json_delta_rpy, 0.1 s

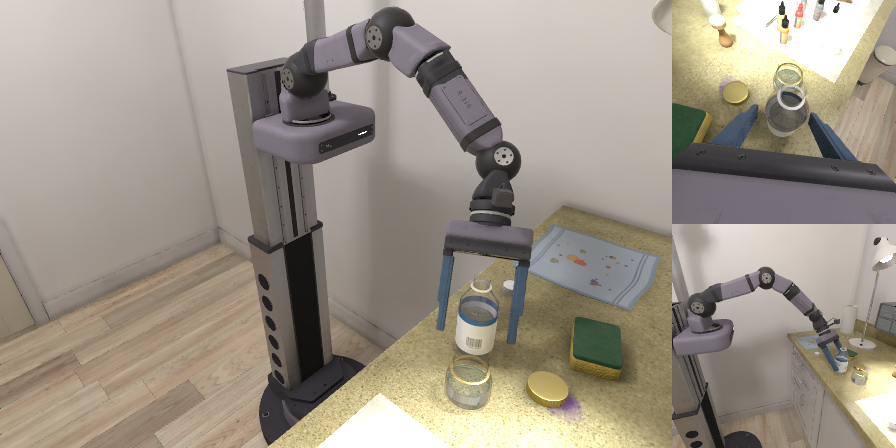R 661 -192 48, 28 -57 -77, -89 -45 1, 95. Camera 913 -699 553, -65 58 -49, 69 72 -5

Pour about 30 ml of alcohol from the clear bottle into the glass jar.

{"arm": {"position": {"x": 1.4, "y": -3.1, "z": -2.1}, "grip": 0.56}}
